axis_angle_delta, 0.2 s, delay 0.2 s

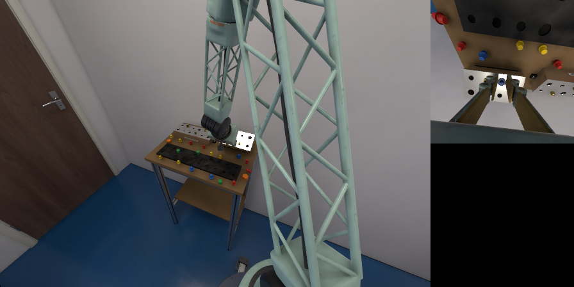R 689 -158 956, 47 -45 -76, 70 71 1, 24. Base. Head -21 39. Camera 60 179 1523, 72 -28 -63, -36 -93 0

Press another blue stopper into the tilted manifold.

position: -0.3 0.4 0.7; rotation: -0.33 0.94 0.00 0.7; gripper: 2.2
base: 0.0 0.0 0.0
head: 0.1 0.0
